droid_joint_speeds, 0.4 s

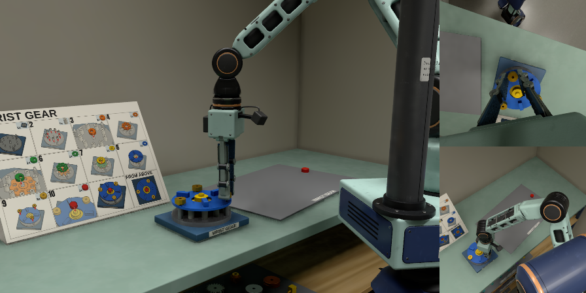R joints -16 34 48 114 -34 47 -163, 284 356 95, -1 0 -100, -92 40 1, 25. Torso joints 380. Base. Camera -691 492 386, 97 -12 -19, -12 -99 0

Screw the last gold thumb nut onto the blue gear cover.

[-0.02, 0.00, -0.03, 0.00, 0.01, -0.01, 0.07, 0.85, 0.000, 0.000, 0.000, 0.000]
